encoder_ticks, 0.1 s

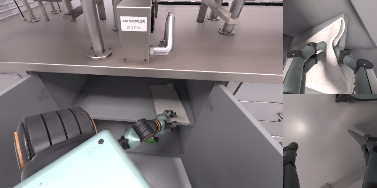R joints -13 0 126 0 -113 -90, 328 -237 348, 0 0 -100, 0 100 0, 126, tips 0 -75 146, 12 74 147, -12 74 147. L joints -22 14 125 3 -41 48, 501 276 430, 88 -1 -48, -39 -59 -70, 13, tips 0 16 145, 12 -15 147, -12 -15 147. Torso joints 255. Head 50 44. Camera 104 63 1021, 46 55 -70, 76 -64 0
1898,2047,3487,2047,758,1024,126,0,-75,146,12,74,147,-12,74,147,1799,2211,3467,2086,1582,2596,13,0,16,145,12,-15,147,-12,-15,147,255,2615,2549

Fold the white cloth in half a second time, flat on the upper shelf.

1898,2047,3487,2047,758,1024,126,0,-75,146,12,74,147,-12,74,147,1802,2214,3467,2087,1580,2599,4,0,10,145,12,-10,147,-12,-10,147,255,2615,2550
